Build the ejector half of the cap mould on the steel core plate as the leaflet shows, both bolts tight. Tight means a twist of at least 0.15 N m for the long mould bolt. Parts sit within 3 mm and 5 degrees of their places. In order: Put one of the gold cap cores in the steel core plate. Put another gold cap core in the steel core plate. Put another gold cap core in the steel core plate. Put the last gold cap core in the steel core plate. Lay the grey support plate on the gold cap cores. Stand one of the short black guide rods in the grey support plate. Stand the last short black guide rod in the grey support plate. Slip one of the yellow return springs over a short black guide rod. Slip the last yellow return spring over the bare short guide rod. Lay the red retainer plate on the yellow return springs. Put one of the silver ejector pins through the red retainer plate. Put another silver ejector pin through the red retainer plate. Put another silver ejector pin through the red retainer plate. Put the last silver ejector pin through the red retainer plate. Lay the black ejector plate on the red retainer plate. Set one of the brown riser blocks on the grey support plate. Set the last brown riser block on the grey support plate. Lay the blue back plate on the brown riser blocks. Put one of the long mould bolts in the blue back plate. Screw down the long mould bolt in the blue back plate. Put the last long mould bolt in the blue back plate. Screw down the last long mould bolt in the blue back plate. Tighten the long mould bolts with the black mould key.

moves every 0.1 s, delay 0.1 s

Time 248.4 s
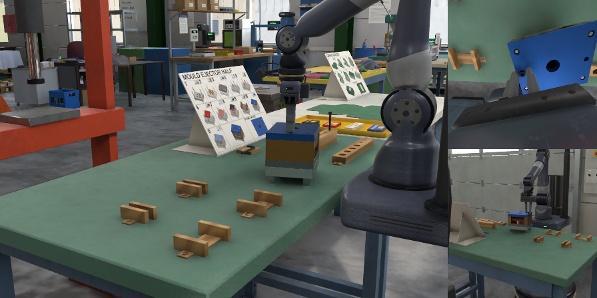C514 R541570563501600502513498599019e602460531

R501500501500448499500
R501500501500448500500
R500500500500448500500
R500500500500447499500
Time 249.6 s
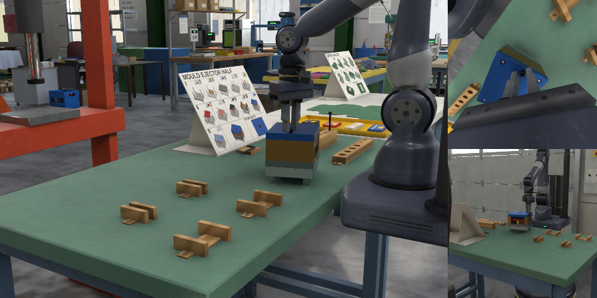C514 R541570563501600502419502441019e602460531

R501500501500489500500
hold
R500500500500500500481
hold
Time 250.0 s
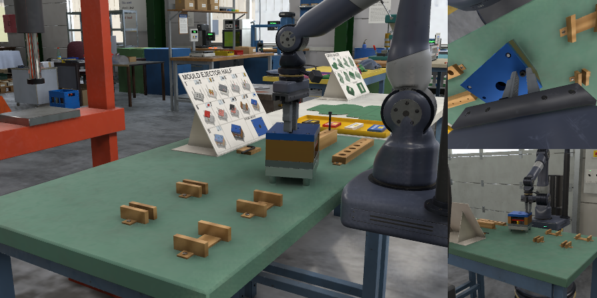C514 R541570563501600502439502421019e602460531

hold
hold
hold
hold
R501499500500522500500
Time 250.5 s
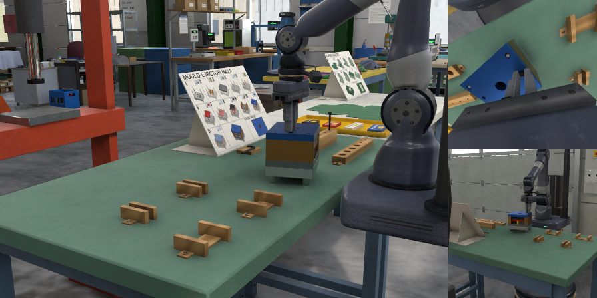C514 R541570563500600502439502421012e602460531

R501499500500544501500
R500499500500552501500
R500499500500552501500
R500499500500551501500
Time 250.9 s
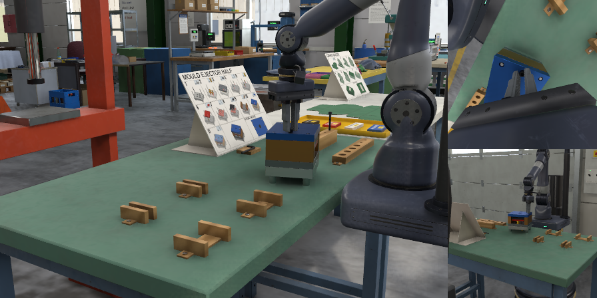C514 R541570563501600502404501471012e602460531

R500499500500552501500
R500499500500552501500
R500499500500553501500
R500499500500552502500
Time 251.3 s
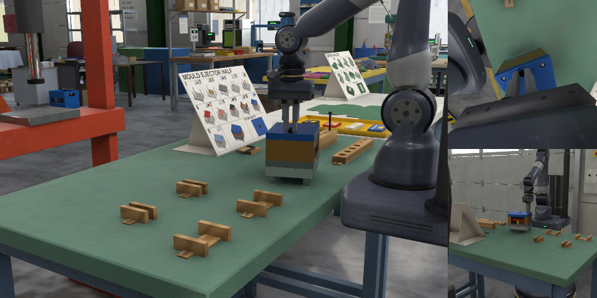C514 R541570563501600502412500547012e602460532

R500499500500552502500
R500499500500552501500
R500499500500552501500
R500499501500552501500
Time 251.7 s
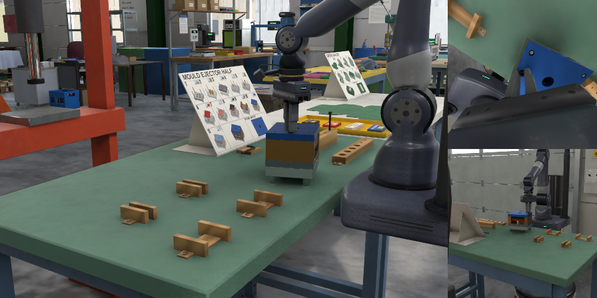C514 R541570563501600502469499595012e602460532

R500499501500553501500
R500499501500552501500
R500499501501553501500
R500499501501551501500
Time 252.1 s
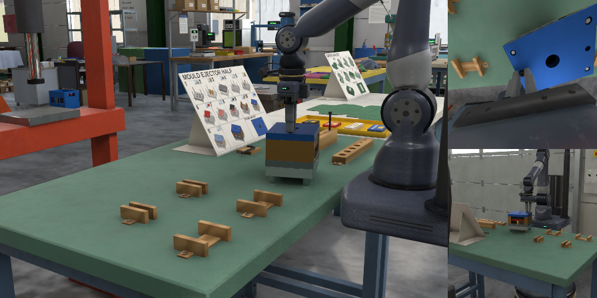C514 R541570563501600501547498588012e602460532

R500499501500551501500
R500499501500551501500
R500499501500553501500
R500499501501552501500
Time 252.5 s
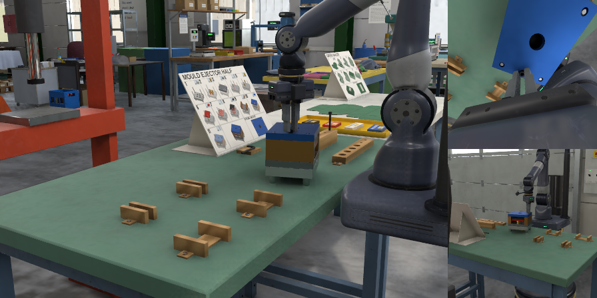C514 R541570563501600501595499531012e602460532

R500499501501553501500
R500499501500552501500
R500499501500551501500
R500499501501552501500
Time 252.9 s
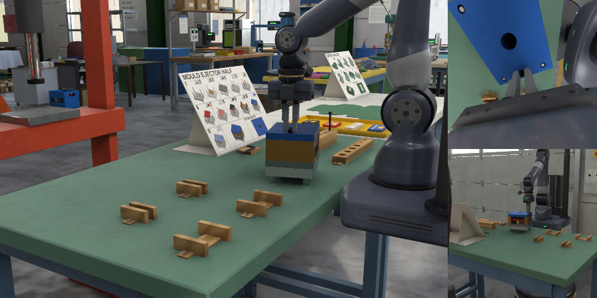C514 R541570563501600501589500454012e601460532

R500499501501552501500
R500499501501553501500
R500499501500552501500
R501499501501552501500
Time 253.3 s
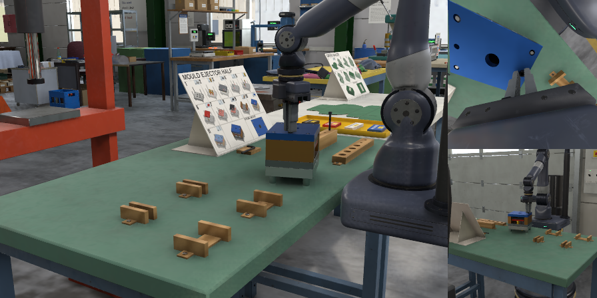C514 R541570563501600501532501405012e601460532

R501499501501549501515
R501499501501531501506
R501499500500511500500
hold
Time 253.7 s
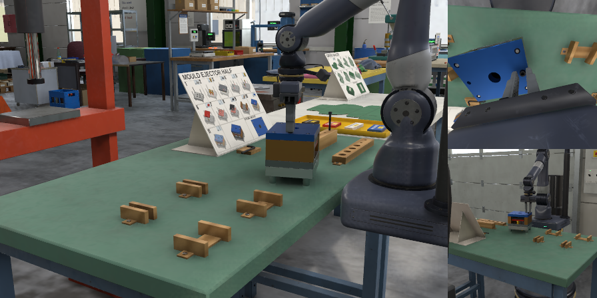C514 R541570563500600502476502403018e602460532

R500500500500496500500
R500500501500477500500
R500499501500457500500
R500499500500448499500
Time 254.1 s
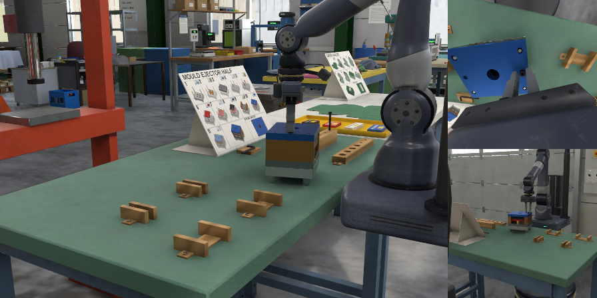C514 R541570563501600502497502400018e602460532

R501500500500446499500
R501500500500445499500
R501500500500446500500
R500500500499447500500
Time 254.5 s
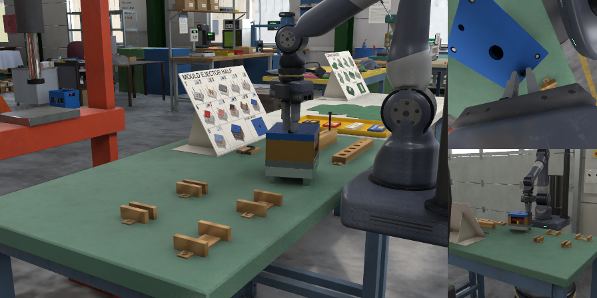C514 R541570563501600502570501429018e602460531

R500500501499447499500
R500499501500446499500
R501499500500445499500
R501500500500447499500
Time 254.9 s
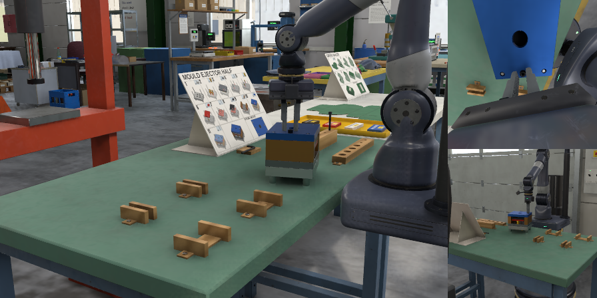C514 R541570563500600502600500502018e602460532

R500500500500447499500
R500500500500446500500
R500500501500447500500
R501500501500446499500
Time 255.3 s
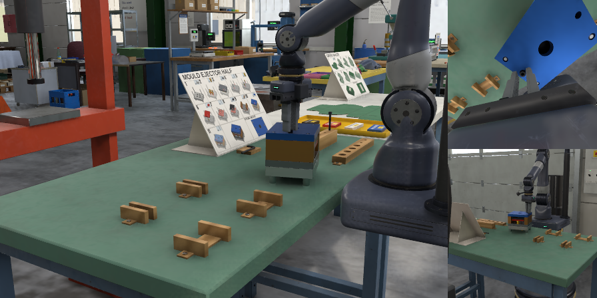C514 R541570563500600502569499573018e602460531

R501499500500446499500
R500499500500446499500
R500500500500447499500
R500500501500447499500
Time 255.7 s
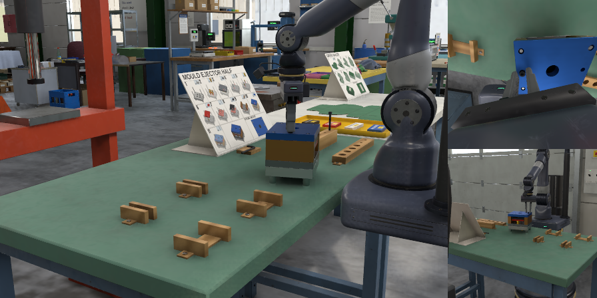C514 R541570563501600502495498600018e602460531

R501500501500446499500
R501500500500446499500
R501500500500446499500
R500499500500446500500
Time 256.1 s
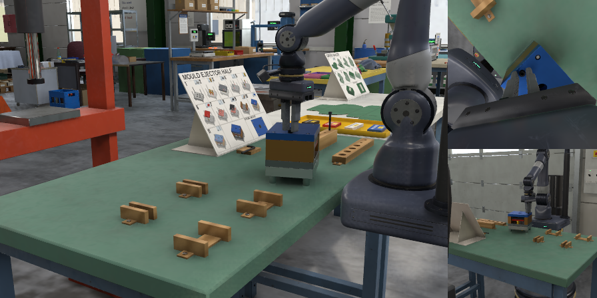C514 R541570563501600502425499566018e602460531

R500499501499446500500
R500500501500445499500
R500500500500449499500
R501500500500469500500
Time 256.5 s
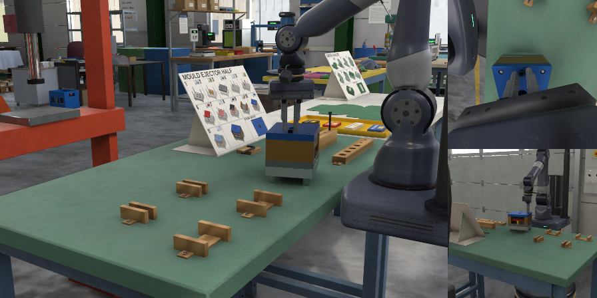C514 R541570563501600502400501492018e602460531

R501500500500489500500
hold
R500499500500500500482
hold
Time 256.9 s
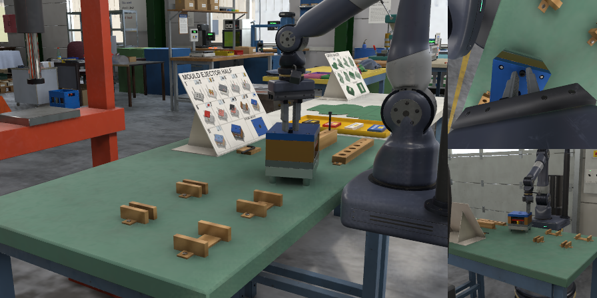C514 R541570563501600502404501474018e602460531

hold
hold
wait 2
R500500501500522500500
R500500501500544501500
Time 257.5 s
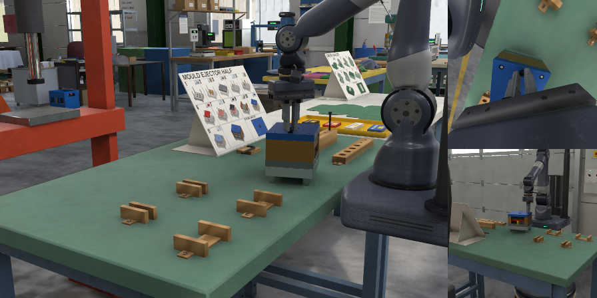C514 R541570563501600502404501474012e602460531

R500500501500552501500
R500500501500553501500
R500500501500552501500
R500500501500553501500
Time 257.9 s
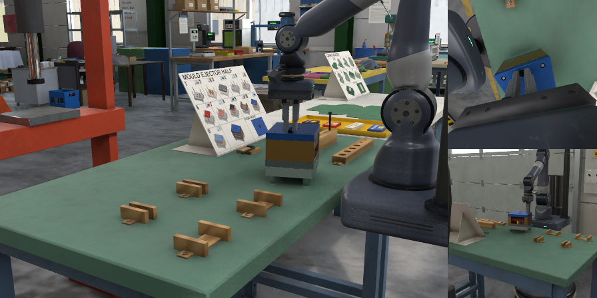C514 R541570563501600501410500544012e602460531

R500500501500553501500
R500500501501554501500
R500500501501552501500
R500500501500552501500
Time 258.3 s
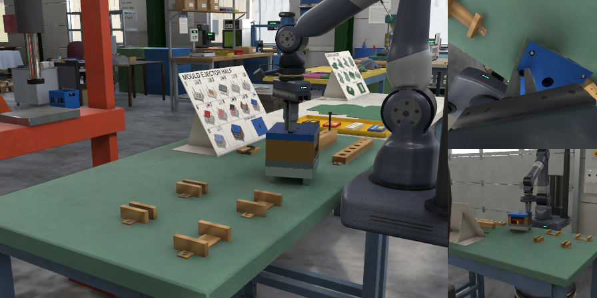C514 R541570563501600501469499595012e602460532

R500500501500553501500
R500500501500554501500
R500500501501553501500
R500500501501554501500
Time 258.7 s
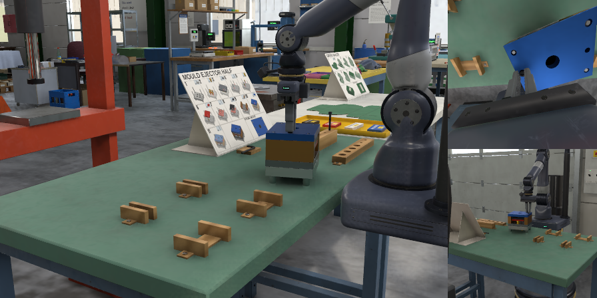C514 R541570563501600501545499589012e602460532

R500500501500552501500
R501500500500554501500
R501500500500553501500
R500500500500551501500
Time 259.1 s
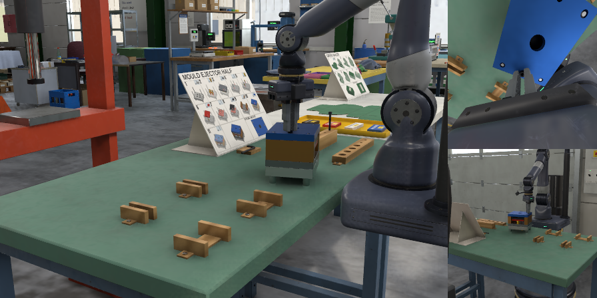C514 R541570563500600502595499531011e602460531

R500500500500532500500
R500500500500511500500
hold
hold
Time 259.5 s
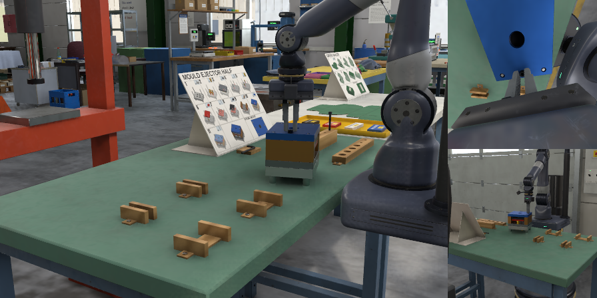C514 R541570563501600502599500484012e602460531

R500500500500516500500
R500500500500529501500
R500500501500522501500
hold
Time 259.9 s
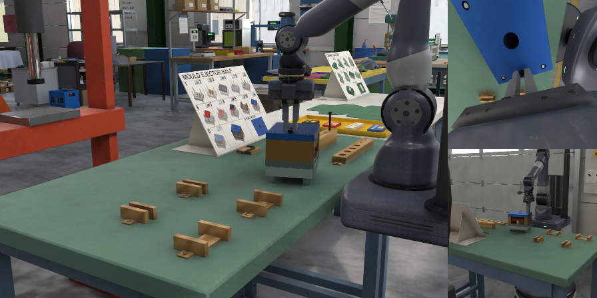C514 R541570563501600502593500463012e602460531

hold
R500500500500500500500
hold
R500500500500503500500
R500500500500517500500
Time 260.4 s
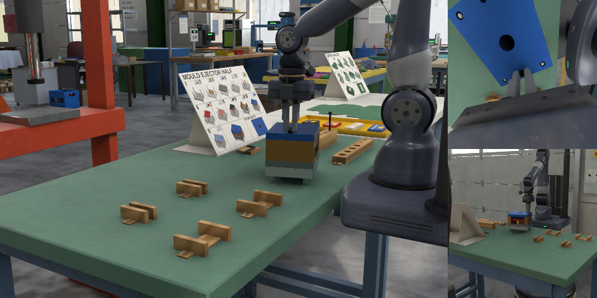C514 R541570563501600502590500456012e602460531

R500500501500529501500
R500500501500521501500
R500500500500508501500
hold
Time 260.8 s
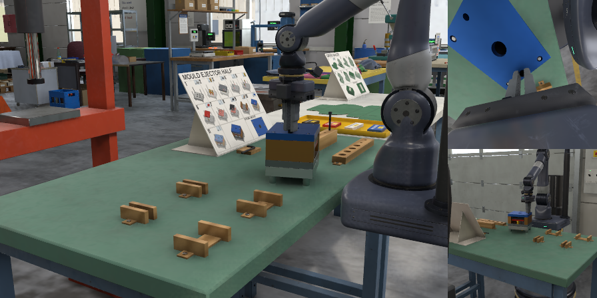C514 R541570563501600502573501432011e602460532

hold
R500500500500520500500
R500500500500538501500
R500500501500529501500
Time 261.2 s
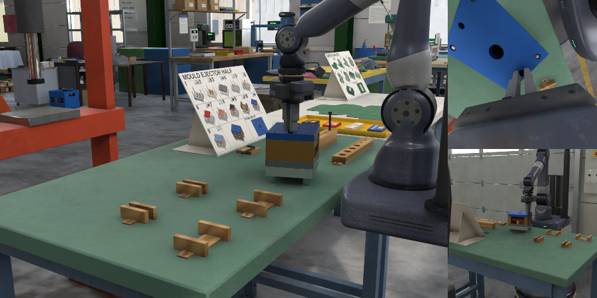C514 R541570563501600502558501418011e602460532

hold
R500500501500502500500
hold
R500500501500501500515
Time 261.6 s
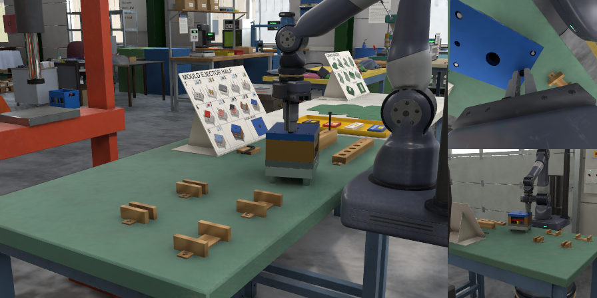C514 R541570563501600501544501410011e602460532

R500500501500501500512
hold
hold
R501498500
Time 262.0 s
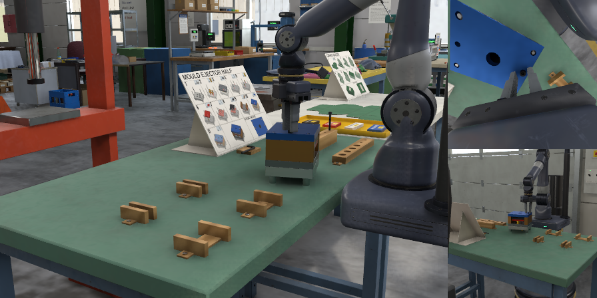C514 R541570563501600501543501410023e602460532

R501493500
R502487503500498500500
R507486516500490500500
R513488530500482500504
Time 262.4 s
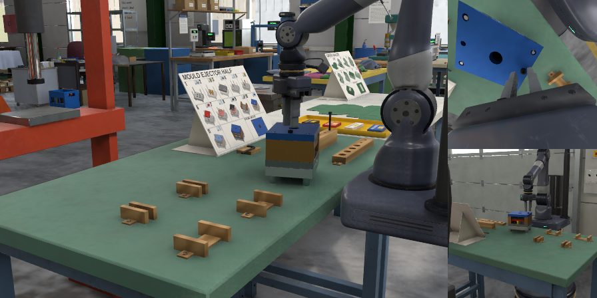C514 R542566564500600502546501411023e604460531

R517492540500476500500
R519495546500471500500
R520498547500470499500
R521499548500470499500
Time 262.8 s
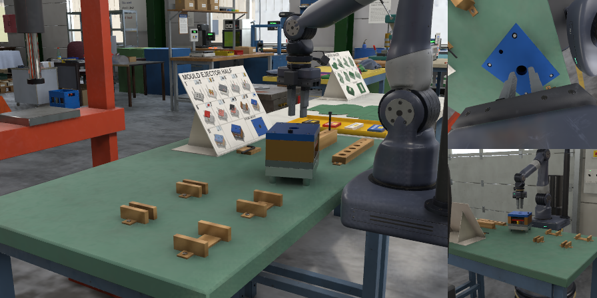C514 R549563582500600501575501434027e604460531

R520500549500470500500
R520502549501470500500
R520502548501470500500
R521502548501470499500
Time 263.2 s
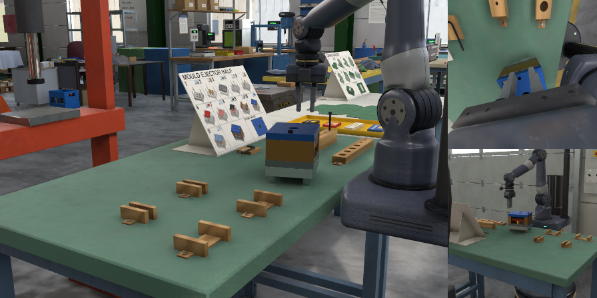C514 R559564602500600500596501472027e599461539

R521502548500470499500
R520503548500470499500
R520503548501471500500
R520503548501471500500
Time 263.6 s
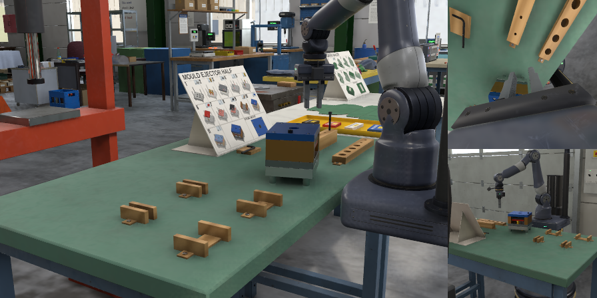C514 R568564623500600500599500517027e596464552

R520503548501470500500
R520504548500470499500
R520504547501470499500
R520504548501470500500
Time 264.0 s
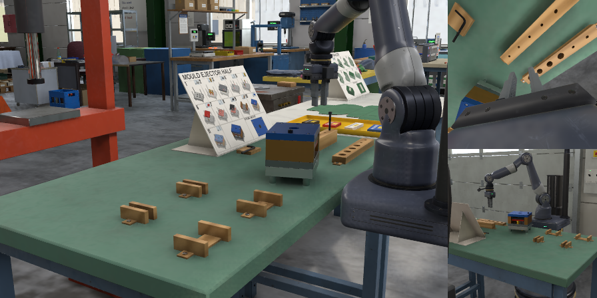C514 R577566643500600499582500557027e596469567

R519504546501471500500
R520505547501471500500
R520506547500471499500
R520507547500471499500
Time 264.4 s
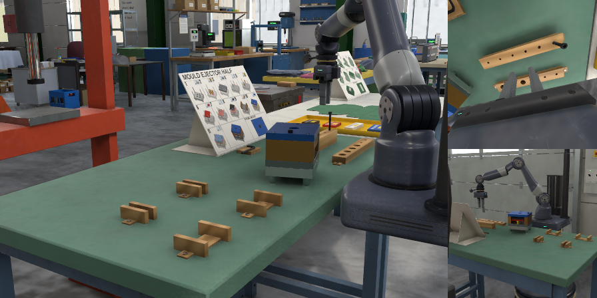C514 R586568664500600499550500587027e598478583

R518509545501472500500
R517510542501473500500
R514512531501480500500
R508511518501488500500
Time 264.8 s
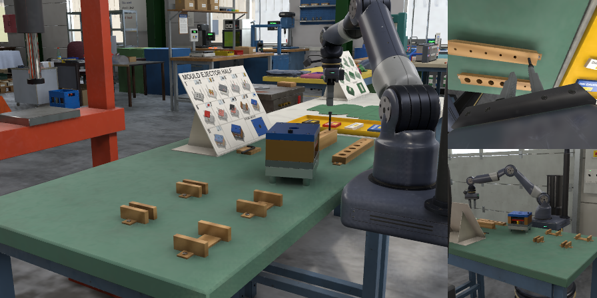C514 R594573682501600499511501599027e600492599

R503506507501495500500
hold
R500499499
hold
hold
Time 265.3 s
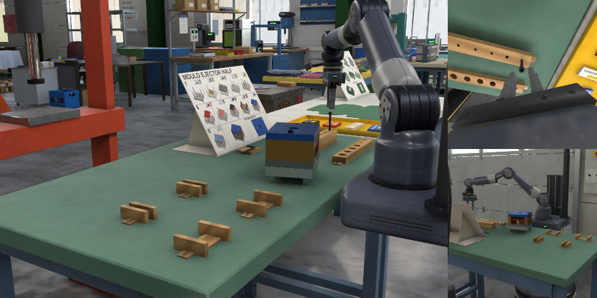C514 R596575686501600500504500600027e601497603

hold
R500499498
R500498497
hold
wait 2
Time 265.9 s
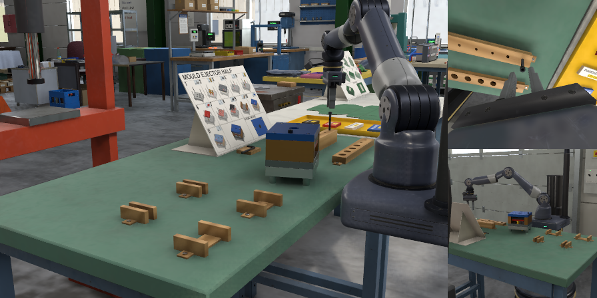C514 R596575685501600500505500600027e601496602

R500504500
R499509500
R499510500
R500507499
R501505499
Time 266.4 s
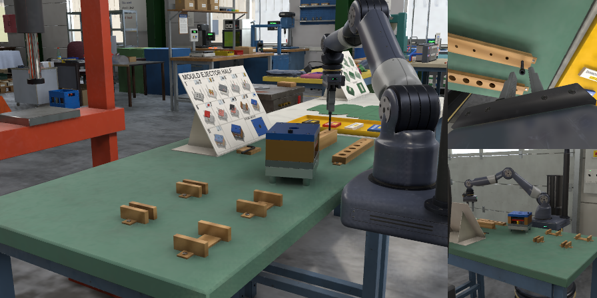C514 R595578685501600500505500600027e601497603

R501503499
R500502499
hold
R500500499
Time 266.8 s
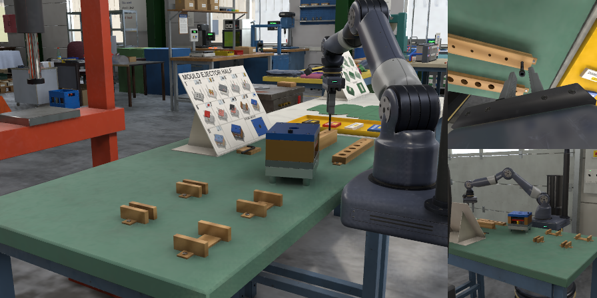C514 R596580685501600500505500600027e601498603

R500500499500500500472
hold
hold
hold
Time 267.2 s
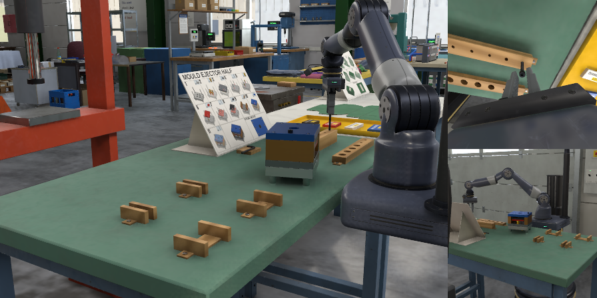C514 R596580685501600500505500600015e601498603

hold
hold
R500498499
R500494499
R500489499
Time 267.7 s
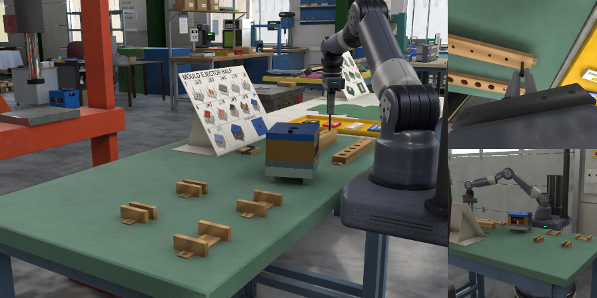C514 R596580685501600500505500600012e601498603

R500480499
R500471499
R500465499
R500466499
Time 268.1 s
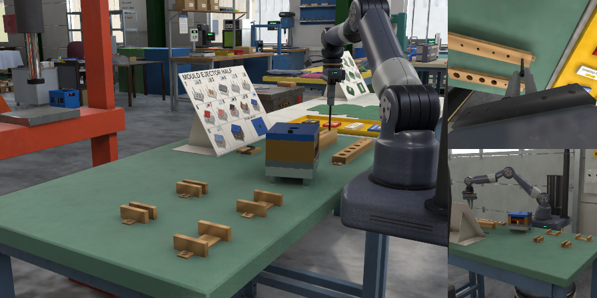C514 R596571685501600500505500600012e601496602

R501473499
R501482499
R500490499
R500495499
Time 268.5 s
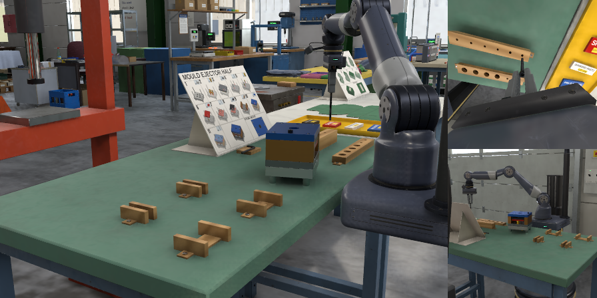C514 R596560685501600500505500600012e601494601

hold
R500499499
R500499498500499500500
R498494494500497500500
R495487488500493500500
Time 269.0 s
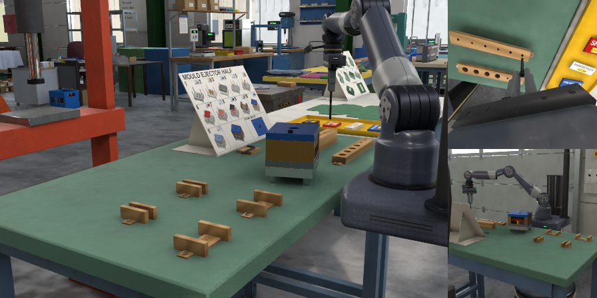C514 R596560685501600500504500600012e601494601

R489482476500485500500
R484481464500477500500
R481481457500474500500
R480482455500472500500
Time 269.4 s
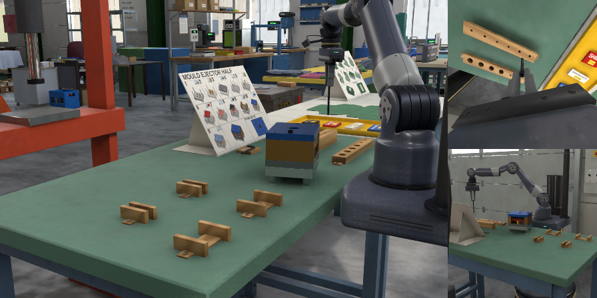C514 R591554676501600500483500598012e600485592

R480485455500472500500
R481486455499472500500
R480486454499471500500
R480487455500471500500
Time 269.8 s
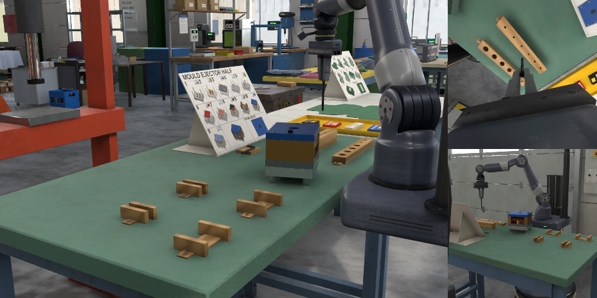C514 R582547657501600500444500583012e597472574

R480488455500471500500
R480488454499471500500
R480488454499471500500
R480489454499471500500
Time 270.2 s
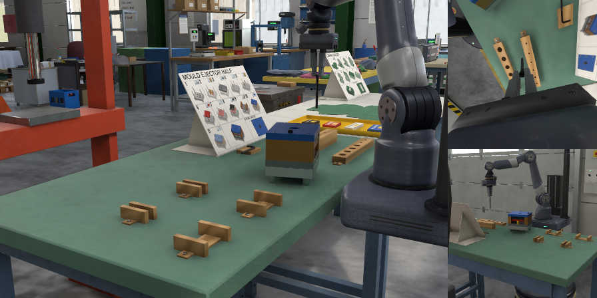C514 R572542638501600501414501551012e597465558

R480490456500472500500
R479490454500471500500
R479491455499471500500
R479492454499470500500
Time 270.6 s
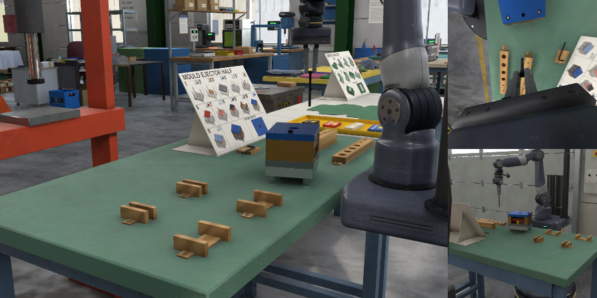C514 R563537618501600501400501509012e599461543

R480495456499471501500
R481498458499473501500
R486502469499481500500
R491506481500488500500
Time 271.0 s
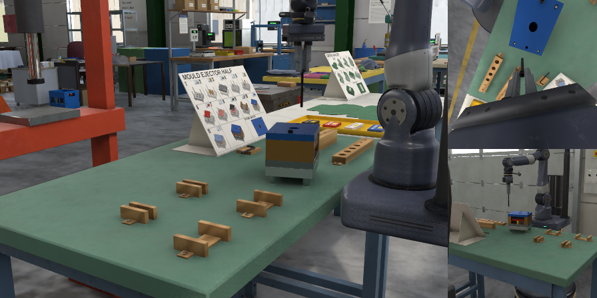C514 R554535599501600501406501466012e604460532

R496505492
hold
R500500500499500500500
hold
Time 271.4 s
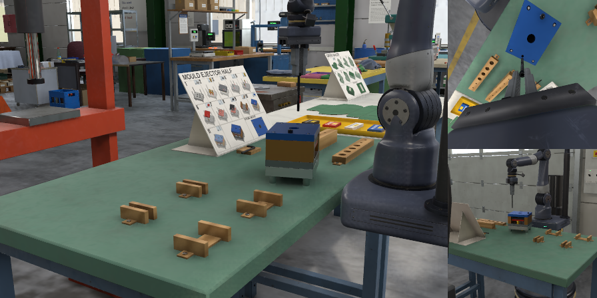C514 R551537594501600501410501456012e605460530

R500501501
R501507501
R500515501
R500519501
